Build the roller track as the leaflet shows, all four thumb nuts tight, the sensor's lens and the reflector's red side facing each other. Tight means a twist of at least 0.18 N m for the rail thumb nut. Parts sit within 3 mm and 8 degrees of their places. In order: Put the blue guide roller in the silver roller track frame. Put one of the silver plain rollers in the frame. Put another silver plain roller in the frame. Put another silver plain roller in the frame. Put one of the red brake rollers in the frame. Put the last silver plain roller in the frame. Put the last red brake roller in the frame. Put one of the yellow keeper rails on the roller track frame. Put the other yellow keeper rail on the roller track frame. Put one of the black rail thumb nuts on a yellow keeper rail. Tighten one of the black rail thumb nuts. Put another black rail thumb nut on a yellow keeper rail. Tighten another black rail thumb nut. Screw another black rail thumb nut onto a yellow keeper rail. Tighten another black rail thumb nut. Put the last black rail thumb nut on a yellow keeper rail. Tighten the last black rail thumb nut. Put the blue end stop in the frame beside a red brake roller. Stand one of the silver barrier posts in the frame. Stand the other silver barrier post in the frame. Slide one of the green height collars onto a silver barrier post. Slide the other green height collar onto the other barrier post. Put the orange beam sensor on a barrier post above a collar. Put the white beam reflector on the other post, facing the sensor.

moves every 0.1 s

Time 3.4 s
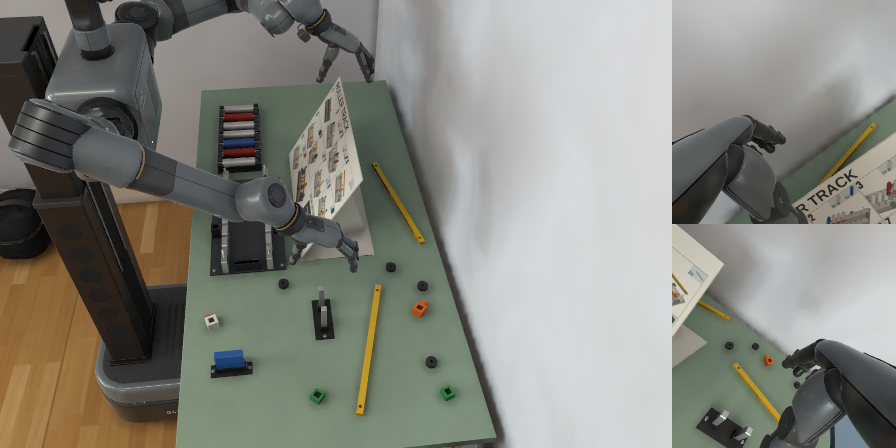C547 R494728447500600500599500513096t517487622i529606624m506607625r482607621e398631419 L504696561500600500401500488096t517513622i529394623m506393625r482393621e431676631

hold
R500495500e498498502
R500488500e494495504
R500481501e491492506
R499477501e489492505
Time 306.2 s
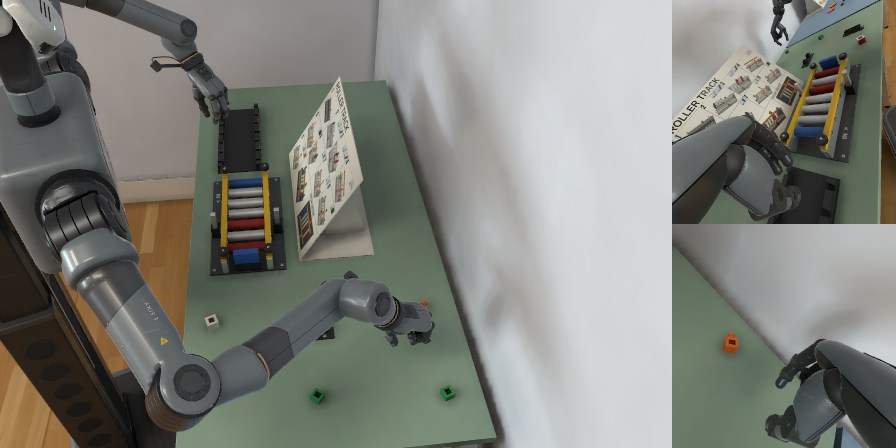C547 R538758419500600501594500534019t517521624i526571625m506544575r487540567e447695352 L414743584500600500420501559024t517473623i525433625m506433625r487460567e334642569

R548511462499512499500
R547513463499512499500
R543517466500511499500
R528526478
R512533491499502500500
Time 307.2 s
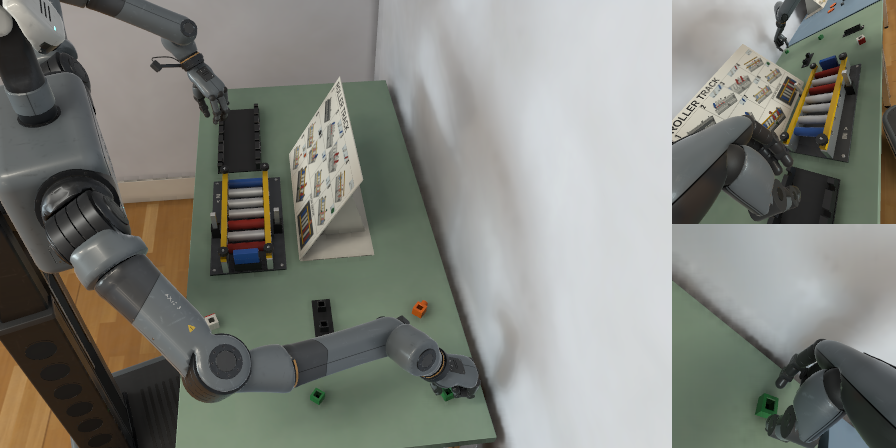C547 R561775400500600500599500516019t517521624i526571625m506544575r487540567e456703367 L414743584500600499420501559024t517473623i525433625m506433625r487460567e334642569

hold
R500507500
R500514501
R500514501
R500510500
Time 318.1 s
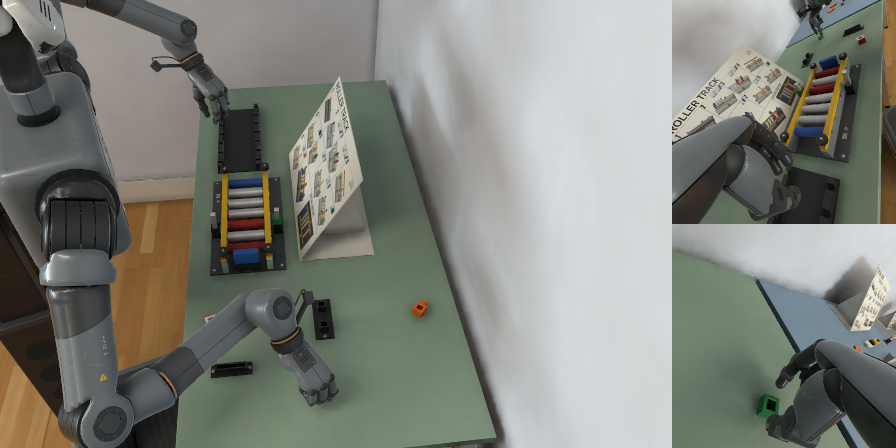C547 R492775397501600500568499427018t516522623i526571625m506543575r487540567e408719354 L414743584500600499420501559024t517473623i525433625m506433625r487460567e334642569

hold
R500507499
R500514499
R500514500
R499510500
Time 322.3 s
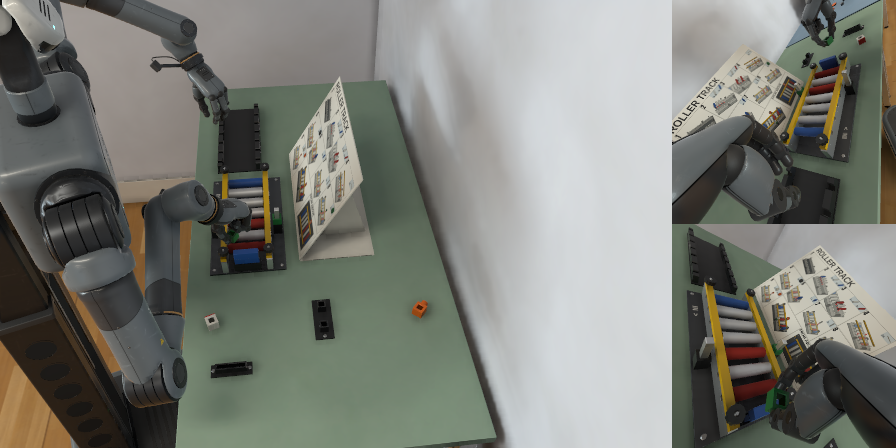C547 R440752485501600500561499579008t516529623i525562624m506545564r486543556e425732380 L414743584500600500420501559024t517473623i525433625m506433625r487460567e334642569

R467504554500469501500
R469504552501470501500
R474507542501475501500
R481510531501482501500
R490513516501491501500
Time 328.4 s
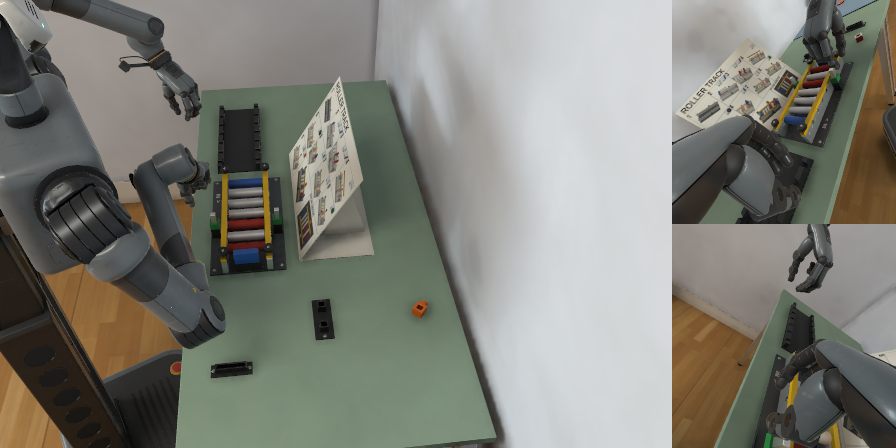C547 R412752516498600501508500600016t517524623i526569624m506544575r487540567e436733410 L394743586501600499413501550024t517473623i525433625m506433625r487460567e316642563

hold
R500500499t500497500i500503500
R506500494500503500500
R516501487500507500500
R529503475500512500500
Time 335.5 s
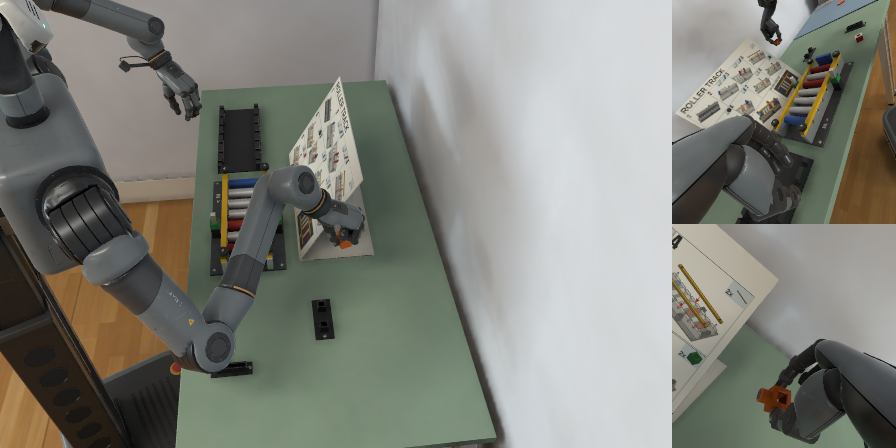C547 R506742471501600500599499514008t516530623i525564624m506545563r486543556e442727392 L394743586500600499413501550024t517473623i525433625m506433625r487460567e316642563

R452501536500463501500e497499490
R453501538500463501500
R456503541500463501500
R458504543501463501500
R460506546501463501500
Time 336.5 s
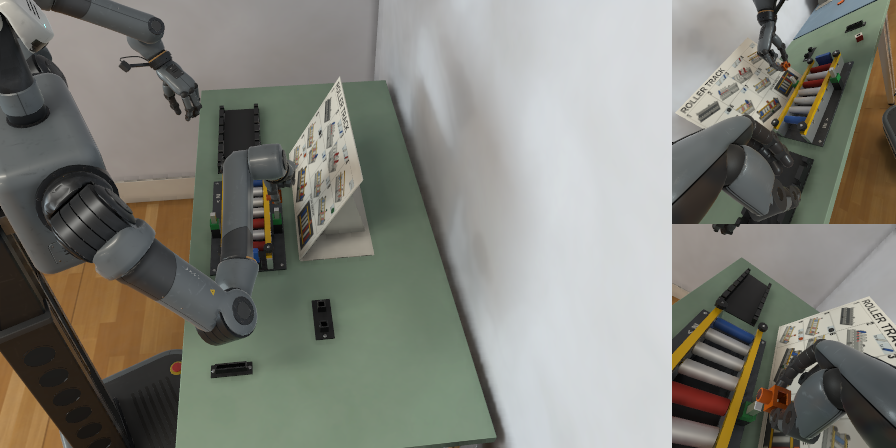C547 R464751515500600500514500599008t516530623i525564624m506545563r486543556e451723405 L394743587500600499413501550024t517473623i525433625m506433625r487460567e316642563

R496525506501496500500
R499518501
R499509500
hold
hold
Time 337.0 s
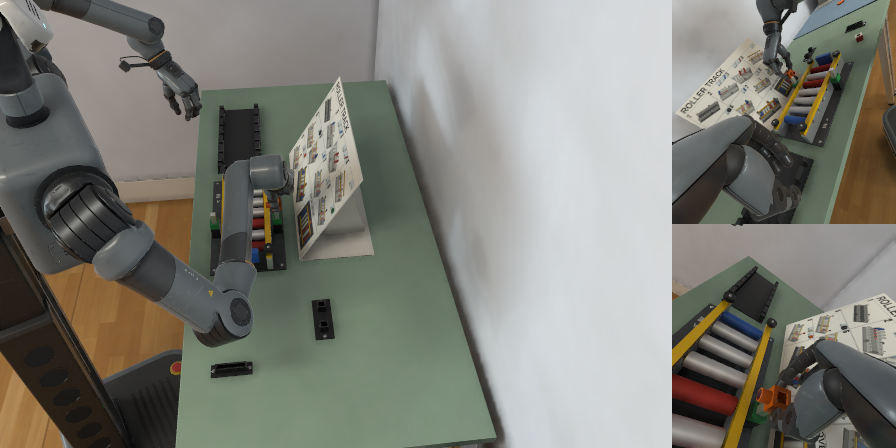C547 R464758516500600501512499599008t516530623i525564624m506545563r486543556e450725405 L394743586500600500413501550024t517473623i525433625m506433625r487460567e316642563

R500500500
hold
R500502499500503500500
R499503499501506500500
R499505499501505500500
R500508500
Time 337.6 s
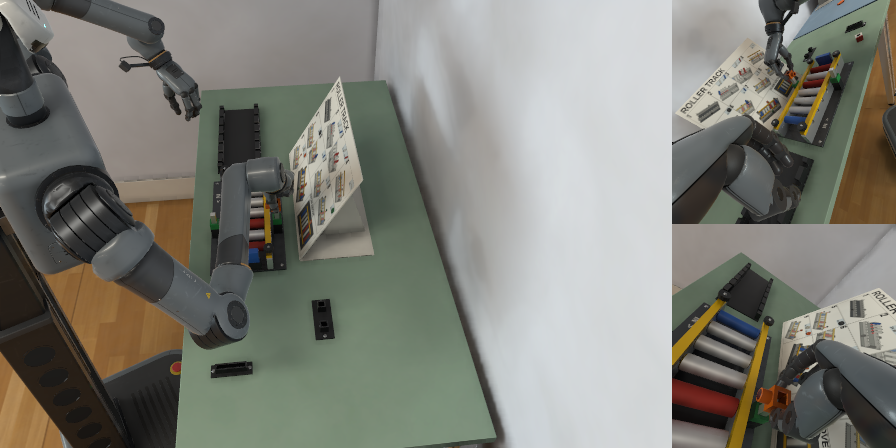C547 R463759516500600502518498598008t516530623i525564624m506545563r486543556e448726404 L394743586500600499413501550024t517473623i525433625m506433625r487460567e316642563

R500513500
R500516500
R501515499
R500511500
R499506500
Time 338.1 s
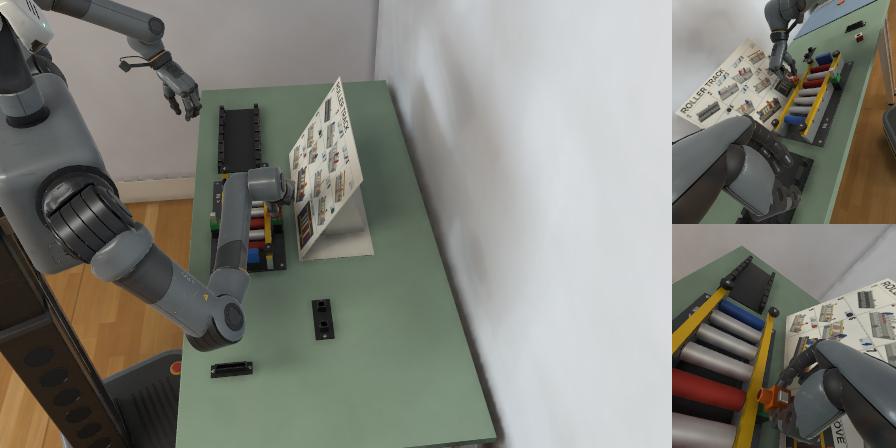C547 R464766516500600501518499598008t516530623i525564624m506545563r486543556e446727404 L394743586500600499413501550024t517473623i525433625m506433625r487460567e316642563

hold
Rt505514496
R500502500
Rt504512497i499488497
Rt501505499i499495499
Rt499500500i500501500
Rt499499500
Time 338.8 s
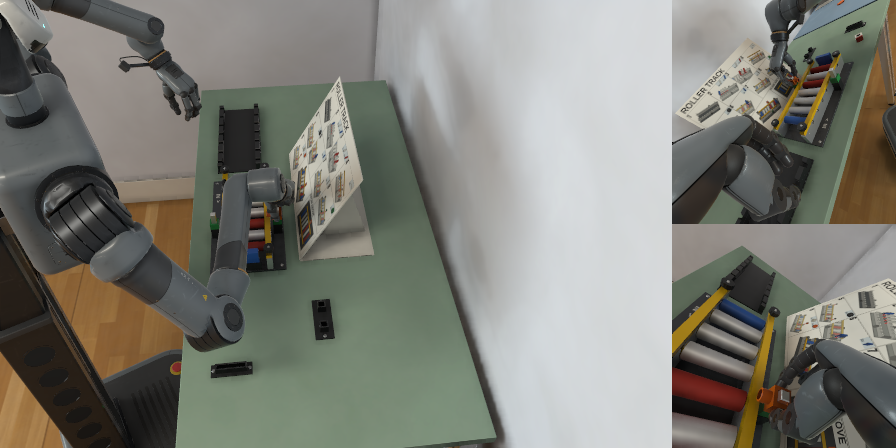C547 R464766516500600502518498598010t516529623i525565624m506545563r486543556e446727404 L393743586500600500413501550024t517473623i525433625m506433625r487460567e316642563

Rt500498500i500502500
Rt500498500i500502500
Rt500498500i500502500
hold
Rt501497500i500501500m500499505r500498504
Rt501497500i500501500m500500506r500499505
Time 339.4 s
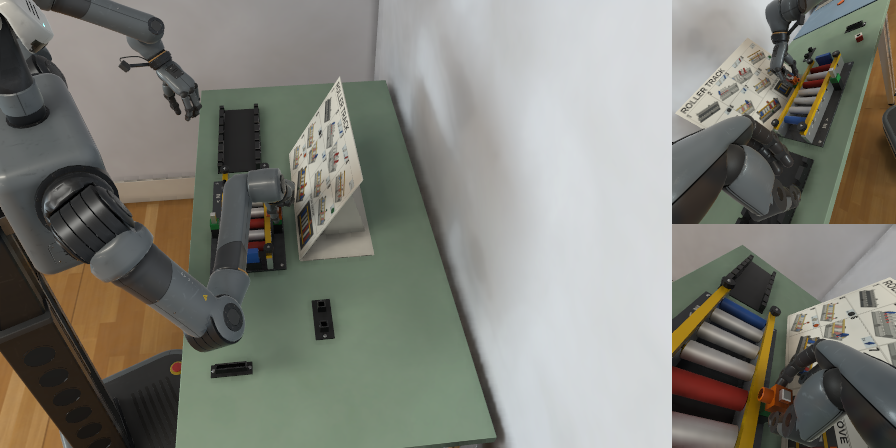C547 R463767516500600501518499598014t515526623i525568624m506545564r486543557e446727404 L394743586500600500413501550024t517473623i525433625m506433625r487460567e316642563

Ri500502500m500500506r500499505
R500492500m500500506r500499506
R500483499t500497501i500503501m500500505r500499505
R497474492500494500500t500495501i500504501m500499505r500499504
R492468482500487500500
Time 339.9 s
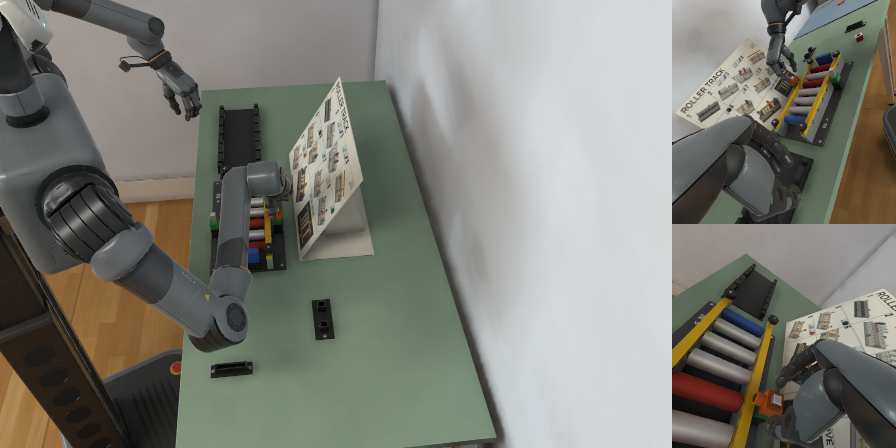C547 R462758514500600502512498599021t516520624i526572625m506544574r487541566e448726403 L394743586500600499413501550024t517473623i525433625m506433625r487460567e316642563

R487474469499477500500t501498500i500502500r500500501
R482485458499468500500r500500501
R480492453500464500500
R479496453499463501500
R479498453499463501500
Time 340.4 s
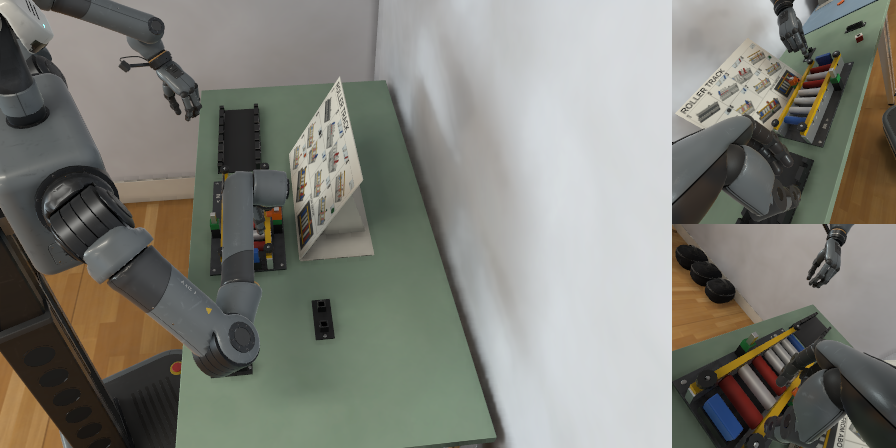C547 R452752491501600501454499589023t517519624i526574625m506544575r487540567e455715385 L394743586500600499413501550024t517473623i525433625m506433625r487460567e316642563

R479499453499463501500
R479500452499462501500
R479501452499462501500
R479502453499463501500
R480504453498463501500
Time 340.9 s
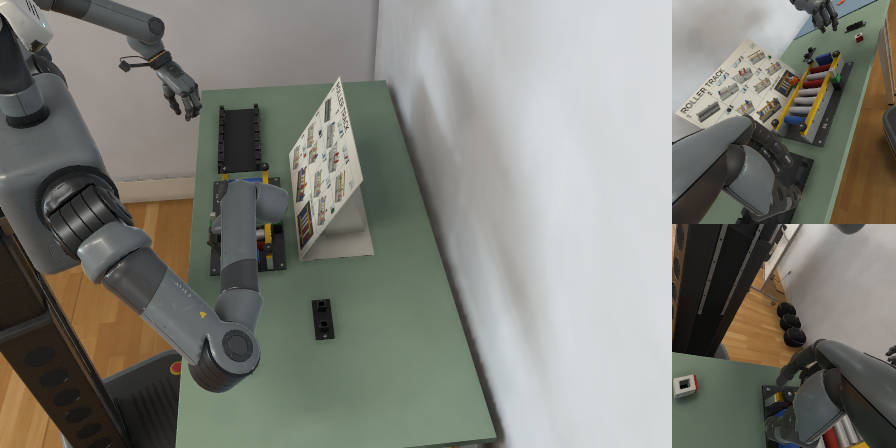C547 R440752466501600501408500538023t517519624i526574625m506544575r487540567e458704372 L394743586500600499413501550024t517473623i525433625m506433625r487460567e316642563

R480510453498463501500
R479516453499463500500
R481523456499466500500
R484529463499471500500
R489533477499481501500
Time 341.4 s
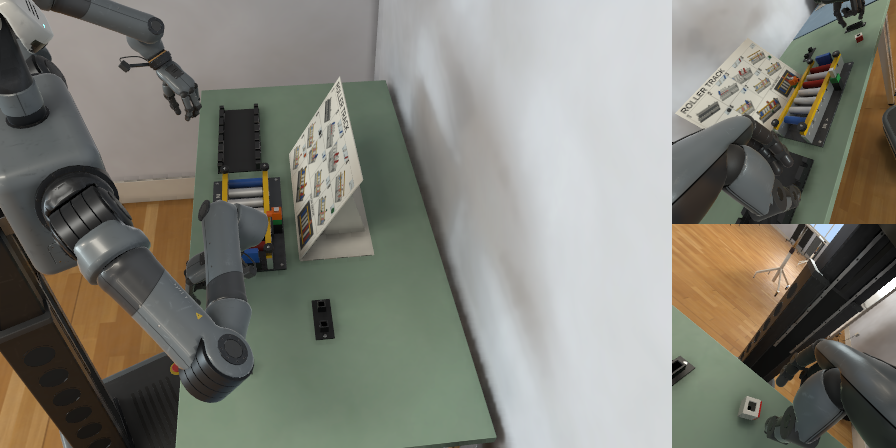C547 R431764444501600501402501479023t517519624i526574625m506544575r487540567e456700367 L394743586500600500413501550024t517473623i525433625m506433625r487460567e316642563

R496535490
R499528497
R500517499
R500508500
hold
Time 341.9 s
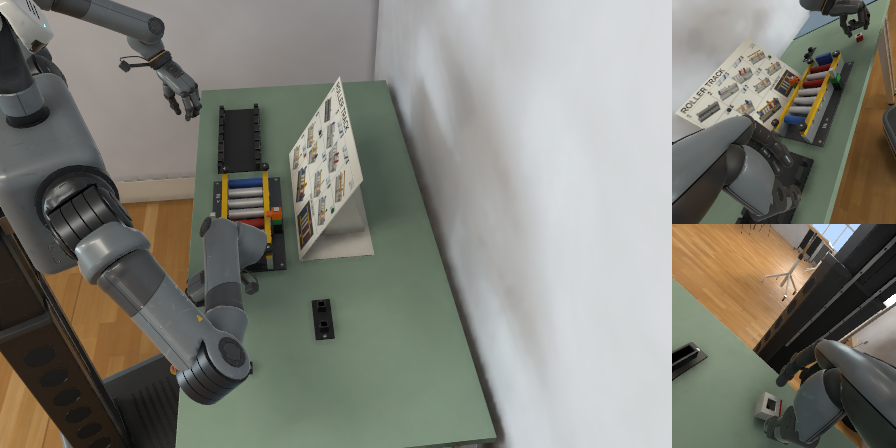C547 R430775443500600500403500476023t517519624i526574625m506544575r487540567e454704368 L394743586500600500413501550024t517473623i525433625m506433625r487460567e316642563

hold
hold
R500507500
R500514500500500499500
R500515500
R500511500
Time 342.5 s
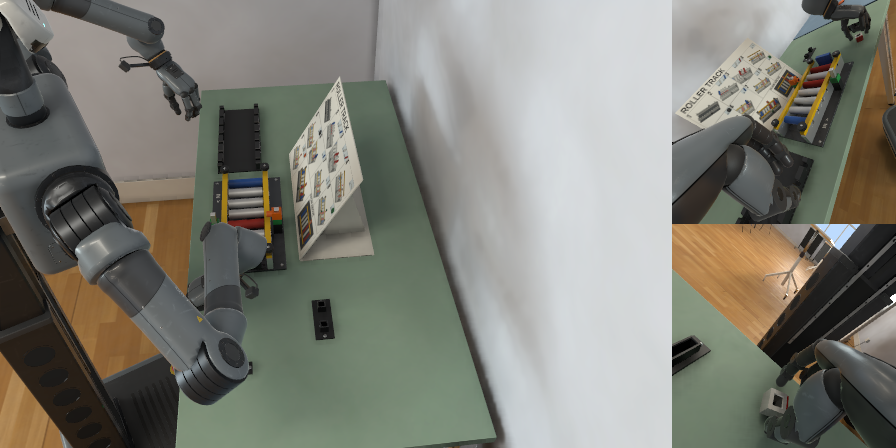C547 R430779443501600500403501476023t517519624i526574625m506544575r487540567e453706369 L394743586500600500413501550024t517473623i525433625m506433625r487460567e316642563

R500506500
hold
hold
Rt500503500i500496500
Rt500509500i499491500
Rt500512500i499487500
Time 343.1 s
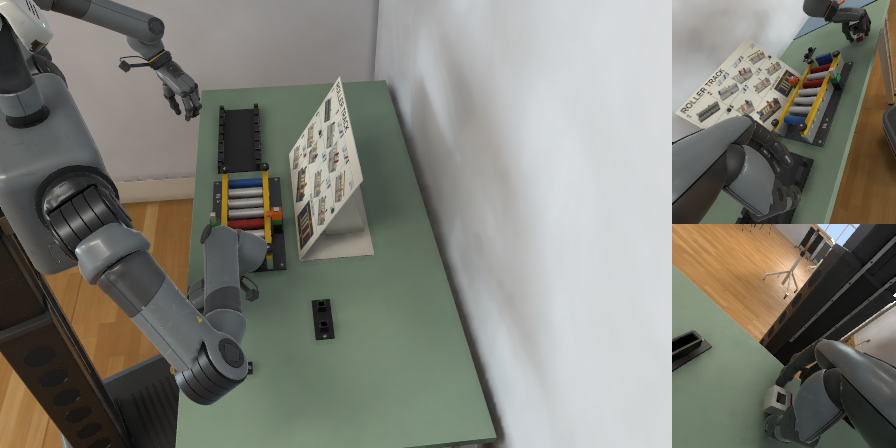C547 R430781443501600500403501476018t517522624i526570625m506544575r487540567e453706369 L394743586500600500413501550024t517473623i525433625m506433625r487460567e316642563

Rt500502499i500497499
Rt500507499i499492498m500500499r500500499
Rt501512497i499488496m500500497r500500497
Rt502517496i499485495
Rm500500497r500500497
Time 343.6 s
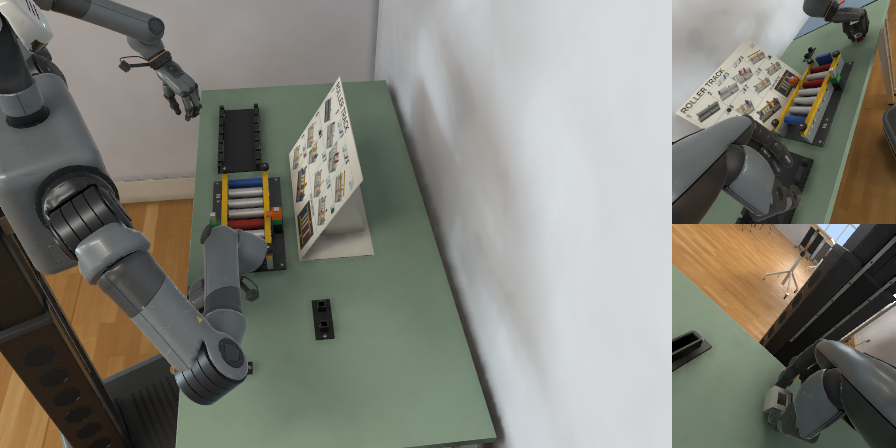C547 R430781443501600500403501476009t516528623i525563625m506544572r487541564e453706369 L394743586500600500413501550024t517473623i525433625m506433625r487460567e316642563

Rt503516496i499485495m500500497r500500497
Rm500500497
Rm500500497r500500497
R500498500m500500497r500500497
R500489500
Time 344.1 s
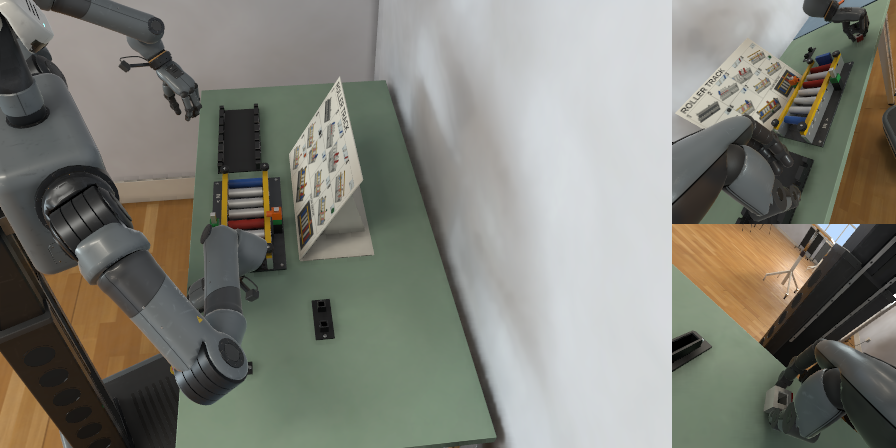C547 R430780443501600500403501476008t515529623i525563625m506544568r487541560e453706369 L394743586500600500413501550024t517473623i525433625m506433625r487460567e316642563

R500476501m500500497r500501497
R499460505500501500500
R499449511500506500500
R498453524500519500500t504515496m500501498r500501499
R496463536500532501500e500504504
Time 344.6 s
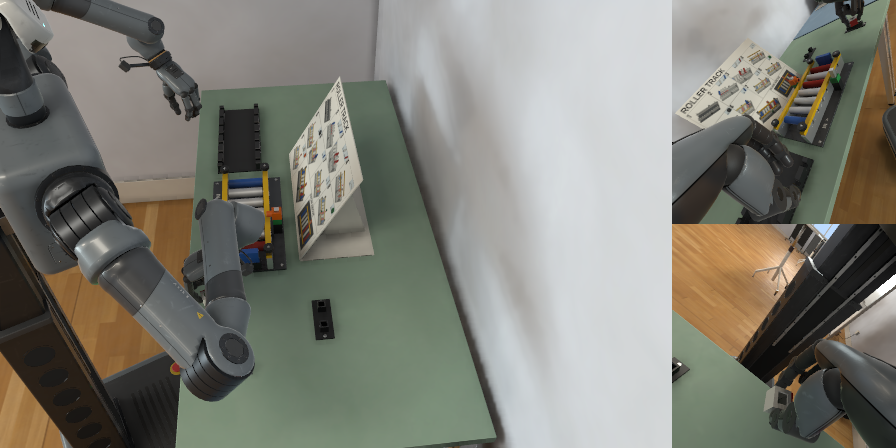C547 R430760448502600500401502489008t515529623i525563625m506544565r487542557e456701368 L394743586500600499413501550024t517473623i525433625m506433625r487460567e316642563

R495474544500538501500e496514509
R495482547500539501500
R495490549500539500500
R496497549501539500500
R496500549501539500500
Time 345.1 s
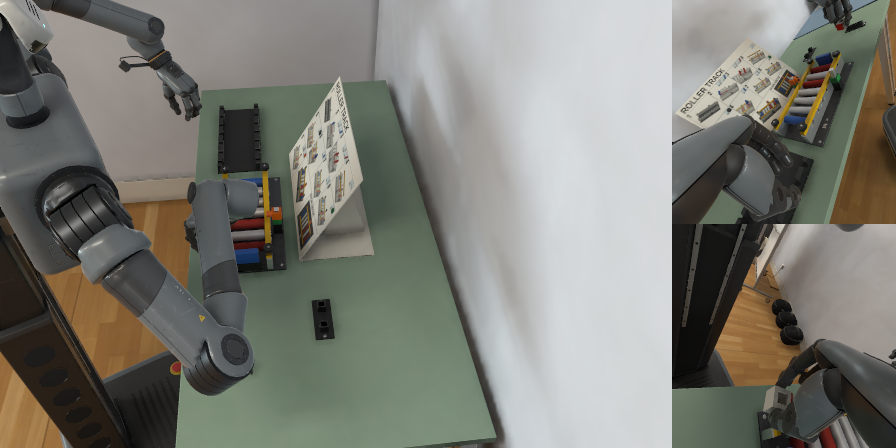C547 R427751473500600499418501557009t516529623i525563625m506545564r486542557e454710375 L394743586500600500413501550024t517473623i525433625m506433625r487460567e316642563

R495500548501540500500
R494501548501540500500e476535527
R494501548501539499500e471536533
R495503548501538499500e468533538 L500500500
R495504546502537499500
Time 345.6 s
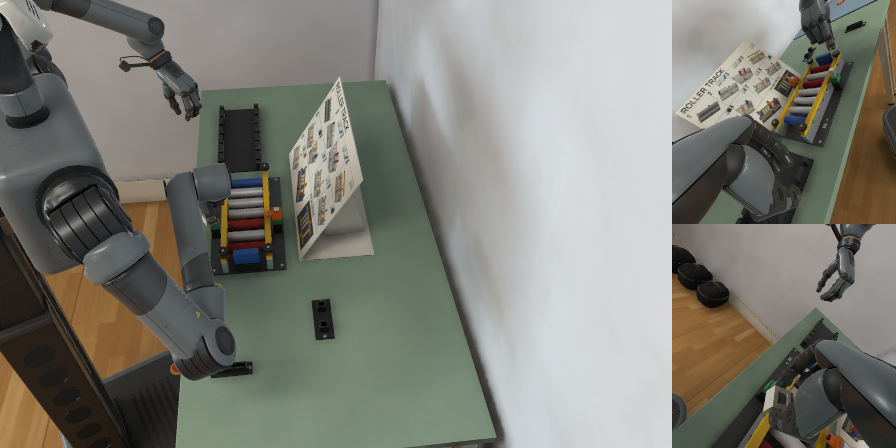C547 R425751499499600499477501597009t516529623i525563625m506545564r486542557e442727391 L394743586500600500413501550024t517473623i525433625m506433625r487460567e316641563

R495507538501530499500
R496511527501522499500
R498513514501512499500
R499513504
R500509500
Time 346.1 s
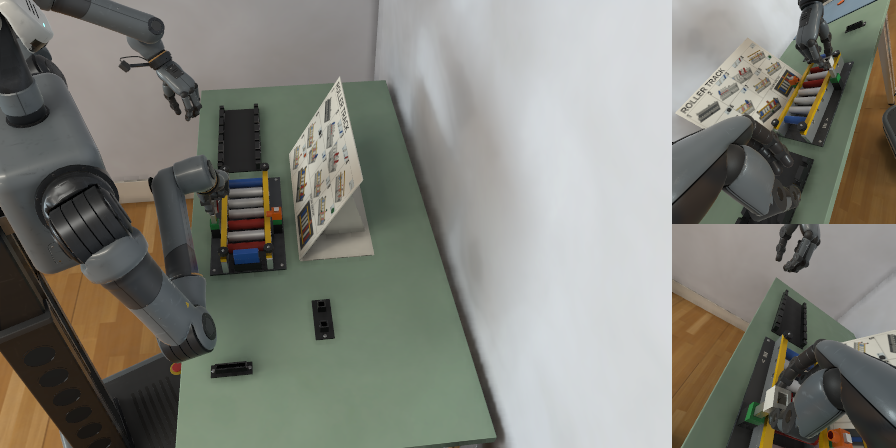C547 R424757511499600500511500599009t516529623i525563625m506545564r486542557e432734402 L394743586500600500413501550024t517473623i525433625m506433625r487460567e316642563

hold
Rt505516496
hold
R500500500500501499500
R499501499500504498500
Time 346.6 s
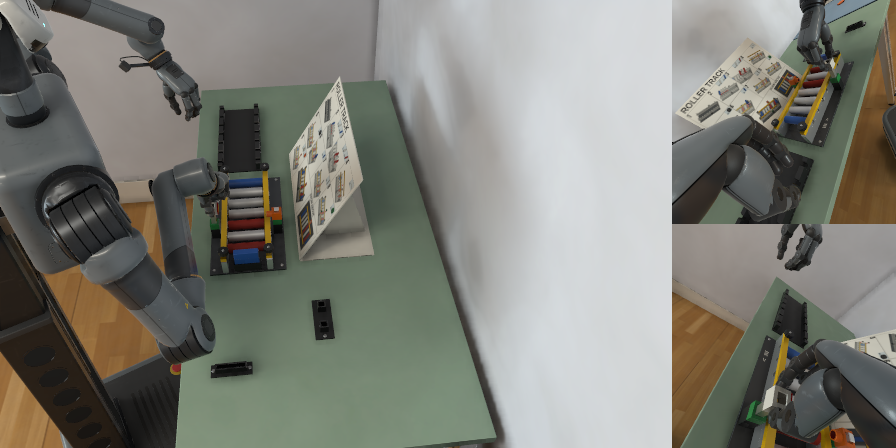C547 R424757511500600500511500599009t517529624i525564625m506545564r486542557e432734402 L394743586500600499413501550024t517473623i525433625m506433625r487460567e316642563

R498503499500507497500
R499506500
R499509500
R500513500
R500516500
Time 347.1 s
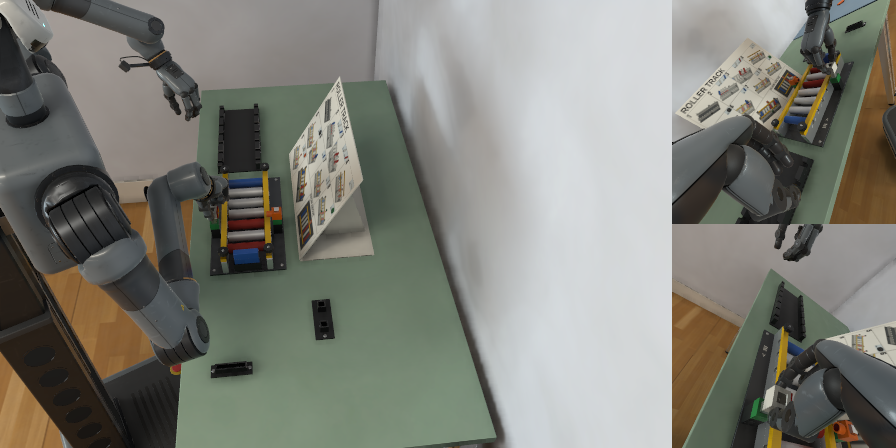C547 R424762511502600500517499598009t517529624i525564625m506545564r486542557e429735401 L394743586500600499413501550024t517473623i525433625m506433625r487460567e316642563

R500514500
R500511500
R500506500
hold
hold
Rt501508498i499492498
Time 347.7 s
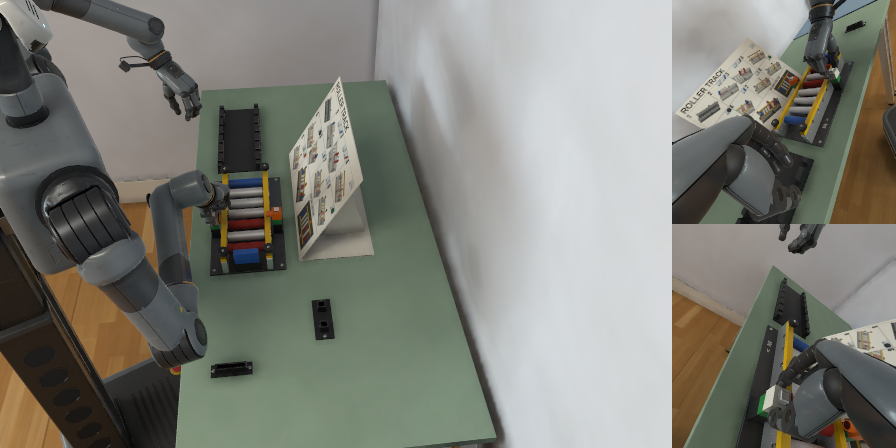C547 R424766511502600500517499598009t517529624i525564625m506545564r486542557e428735400 L394743586500600500413501550024t517473623i525433625m506433625r487460567e316642563

Rt500501500i500500501
Rt500499500i500501500
Rt500498500i500501500
Rt500498500i500502499
Rt500497500i500503500
Rt501494500i501507500m500499504r500499504
Ri500505500m500499507r500499505
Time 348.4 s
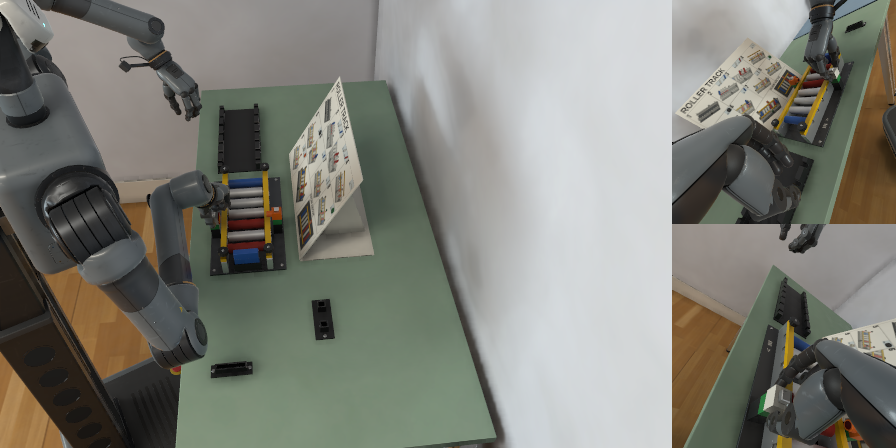C547 R424766511502600500517499599016t517524624i525568625m506545564r487542557e428735400 L394743586500600499413501550024t517473623i525433625m506433625r487460567e316642563

Rt500497500m500498508r500499505
Rm500500506r500499505
Rm500500505r500499505
Rm500501503
R500495499
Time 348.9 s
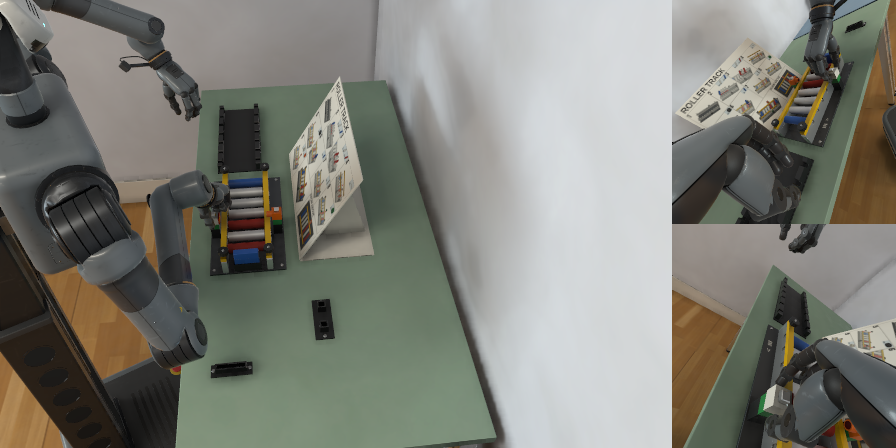C547 R424766511502600500517499599020t517521624i526572625m506543574r487540565e428735400 L394743586500600500413501550024t517473623i525433625m506433625r487460567e316642563

R500487499r500500501
R502474497t500495500i500505500
R505462493t500489500i501511500
R509455485t500484500i501515500
R514455476t500486500i501513500
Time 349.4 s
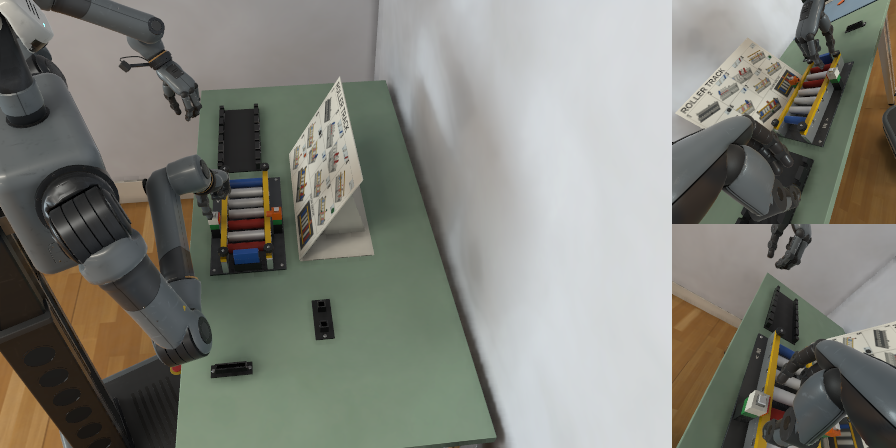C547 R426751508503600501517499598034t517512624i527581625m506544575r487540566e431734400 L394743586500600499413501550024t517473623i525433625m506433625r487460567e316642563

R517460473
R515466476
R511475482
R507484489
R503492495
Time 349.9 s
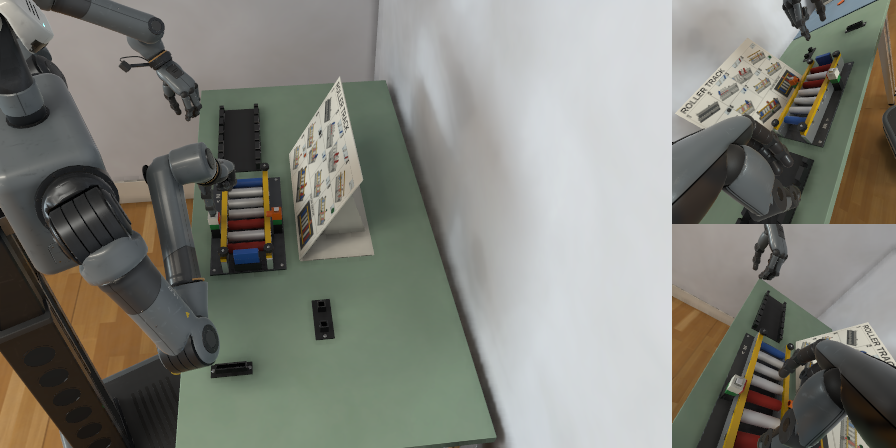C547 R433735497502600501517499599046t517503624i527589625m506544575r487540566e435732396 L394743586500600499413501550024t517473623i525433625m506433625r487460567e316642563

R502497498
hold
hold
hold
hold
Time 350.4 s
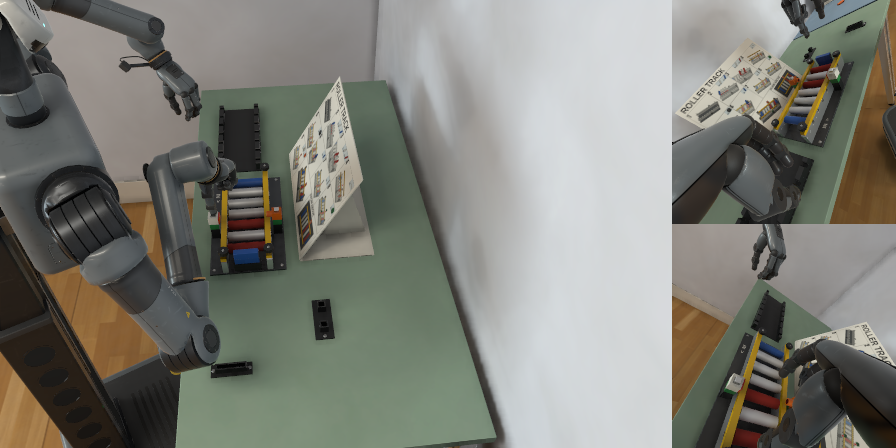C547 R433734496503600500517499598046t517503624i527589625m506544575r487540566e435732396 L394743586500600500413501550024t517473623i525433625m506433625r487460567e316642563

hold
hold
hold
hold
hold
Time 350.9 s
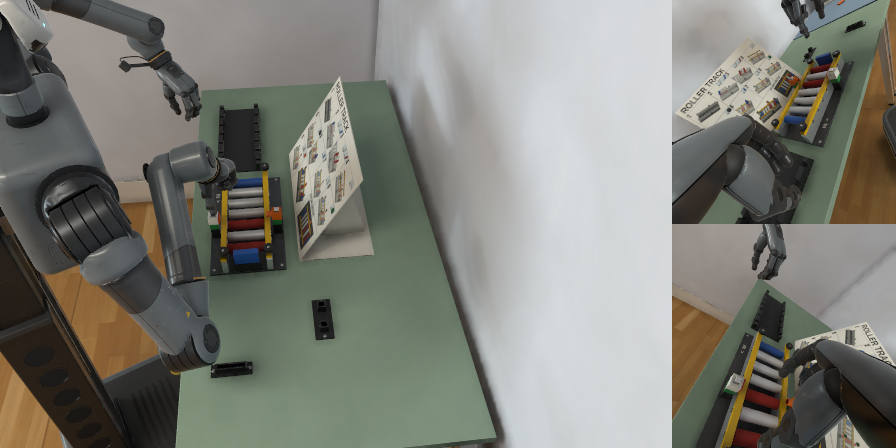C547 R433734496503600500517499599046t517503624i527589625m506544575r487540566e435732396 L394743586500600500413501550024t517473623i525433625m506433625r487460567e316642563

done
